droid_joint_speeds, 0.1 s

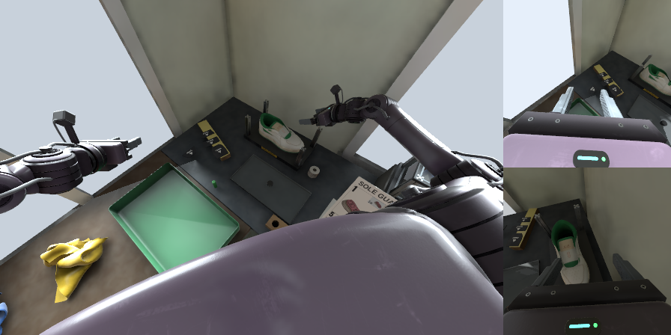R joints 7 64 -8 79 -41 1 -126, 593 -481 1074, 72 22 -65, 30 -96 0, 97. L joints 41 70 -44 125 -41 -31 -84, 561 194 1224, 77 -28 -57, -35 -94 0, 51. Torso joints 928. Base. Camera 119 -26 1624, 49 -18 -85, -35 -94 0

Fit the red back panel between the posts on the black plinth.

[-1.43, 0.02, 1.46, 0.51, 0.05, -0.07, 0.23, 0.47, 0.01, -0.01, 0.00, -0.01, -0.01, 0.00, 0.00, 0.54, -0.001, 0.000, 0.000, 0.00]
